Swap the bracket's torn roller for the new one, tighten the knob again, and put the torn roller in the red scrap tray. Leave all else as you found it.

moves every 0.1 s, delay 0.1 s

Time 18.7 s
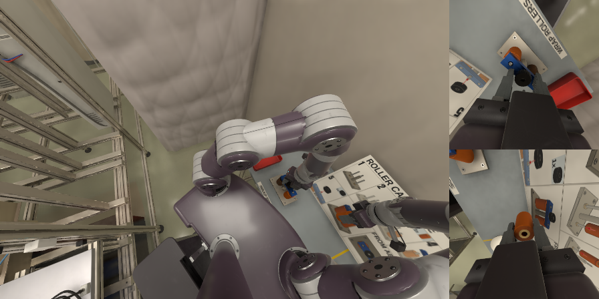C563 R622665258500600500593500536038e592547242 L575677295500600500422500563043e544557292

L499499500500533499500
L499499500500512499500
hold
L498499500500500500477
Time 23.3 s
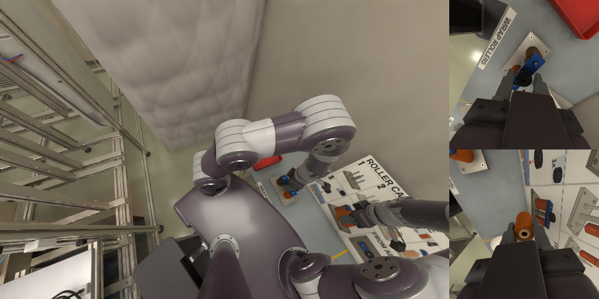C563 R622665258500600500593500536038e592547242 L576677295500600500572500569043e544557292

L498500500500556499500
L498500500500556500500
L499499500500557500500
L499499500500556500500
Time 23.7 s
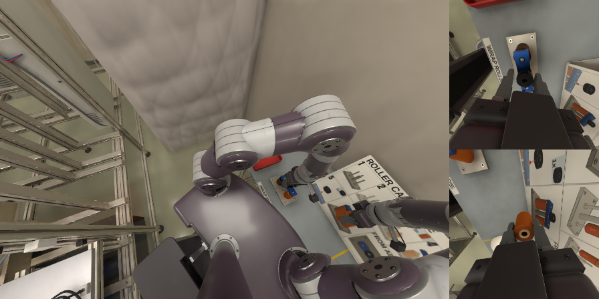C563 R622665258500600500593500536038e592547242 L575677295500600500600500493043e544557292

L499499500500556500500
L499499500500556500500
L499499500500556500500
Re499500500 L498499500500556500500e504498501
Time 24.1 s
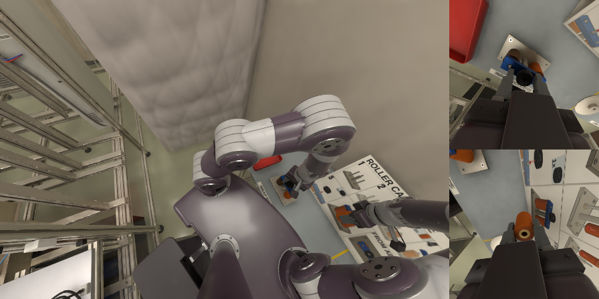C563 R622665258500600500593500536038e592547242 L576677295500600500562500421043e543557292

L498499500500556500500
L499500500500556500500
L499500500500556500500
L498499500500557499500
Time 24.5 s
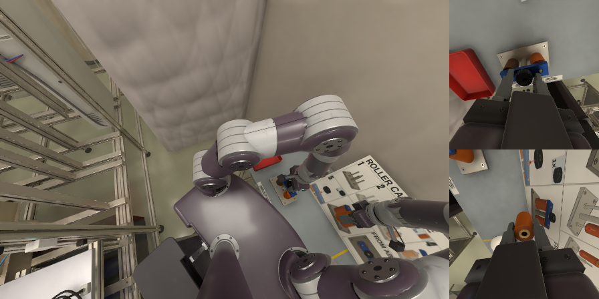C563 R622666258500600500593500536038e592548242 L576678295500600500483500401043e544557292

L498499500500556499500
L498499500500556500500
L499499500500556500500
L499499501500556499500
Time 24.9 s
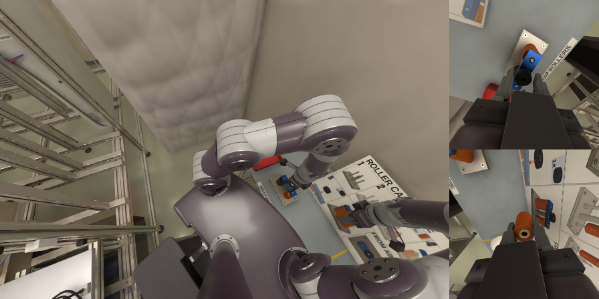C563 R622666258500600500593500536038e592548242 L575677295500600500416499446043e544557292

L499499501500556499500
L499499500501556499500
L499499499501556500500
L498499500500556500500
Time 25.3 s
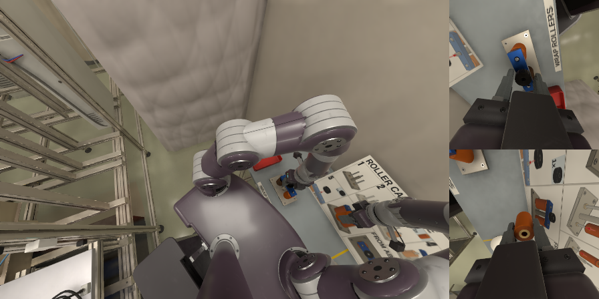C563 R622666258500600500593500536038e592548242 L576677295500600500404500526043e544557292

L499499500500556500500
L499499500500552499500
L499500500500533499500
L498500500500512500500
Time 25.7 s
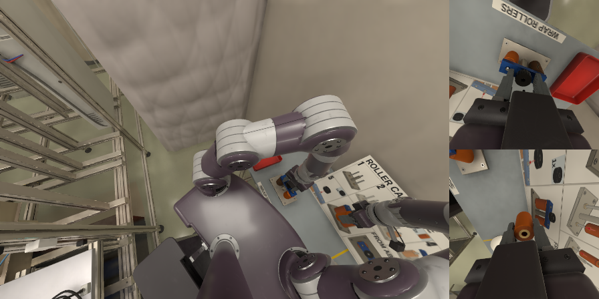C563 R622666258500600500593500536038e592548242 L576677295500600500449500586043e544557292

L498499500
L499499500500500500477
hold
hold
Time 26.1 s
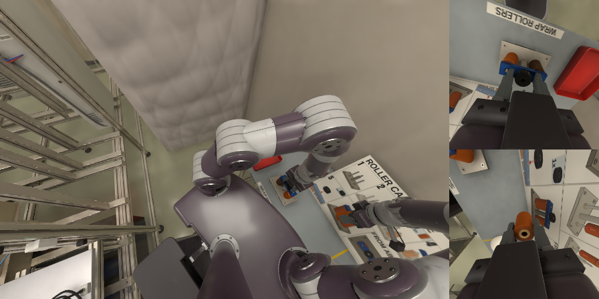C563 R622666258500600500593500536038e592548242 L576678295500600500454500589033e544557292

hold
L498499501500496500500
L498499501500476500500
L498499501500455500500
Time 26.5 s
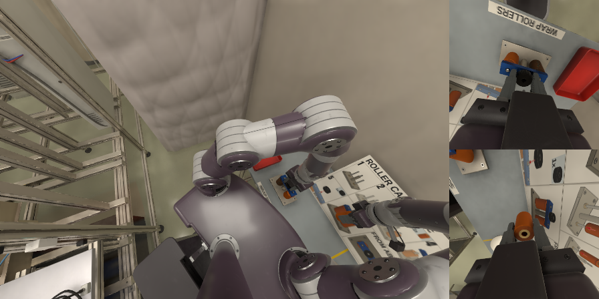C563 R622666258500600500593500536038e592548242 L576678295500600500448500586033e544557292

L498499501500445500500
L498499501500444500500
L497499501500443500500
L497499501500443500500
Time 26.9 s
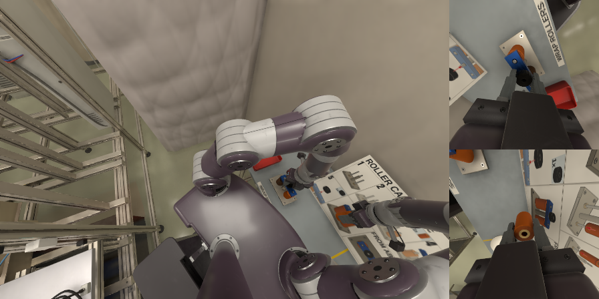C563 R622666258500600500593500536038e592548242 L576677295500600500403500524033e544557292

L497499501500443500500
L497499501500443500500
L497499501500443500500
L497499501500443500500
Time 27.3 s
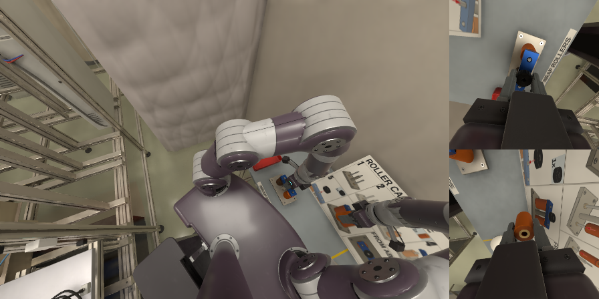C563 R622666258500600500593500536038e592548242 L576677295500600500417500444033e544557292

L497499501500443500500
L497499501500443500500
L497499501500443500500
L497499501500443500500
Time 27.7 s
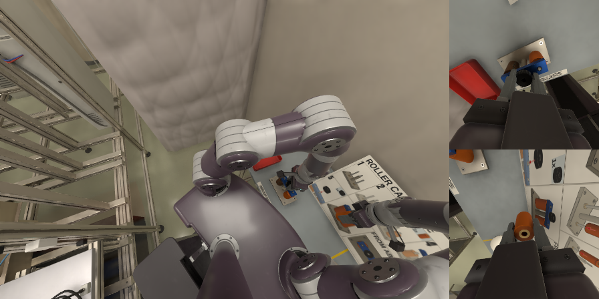C563 R622666258500600500593500536038e592548242 L576677295500600500486500401033e544557292

L497499501500443500500
L497499501500443500500
L497499501500443500500
L497499501500443500500
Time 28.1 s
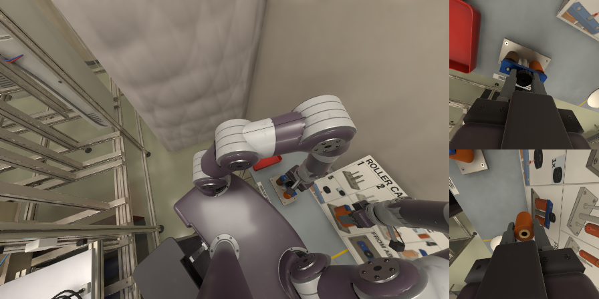C563 R622666258500600500593500536038e592548242 L576677295500600500564500423033e543557292

L497499501500443501500
L497499501499443501500
L497499500500443500500
L497499500500443500500
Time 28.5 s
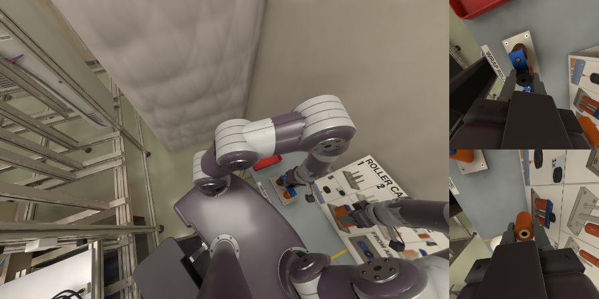C563 R622666258500600500593500536038e592548242 L576677295500600500600500496033e544557293

L497499500500443500500
L497499501500443501500
L497499501500443500500
L497499501500447500515
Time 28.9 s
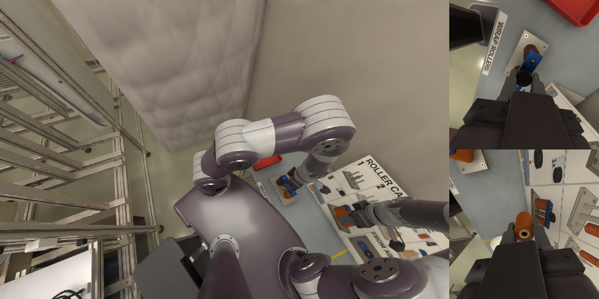C563 R622666258500600500593500536038e592548242 L576677295500600500570500571033e543557292

L497499501500466501510
hold
hold
L499499499500500499500
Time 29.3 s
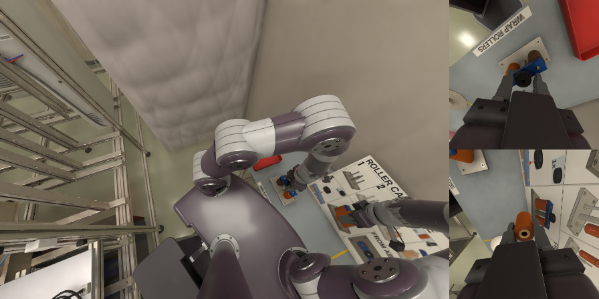C563 R622666258500600500593500536038e592548242 L575677295499600500537500593043e544557292

hold
hold
hold
L499500500500523500500
L499500500500546500500
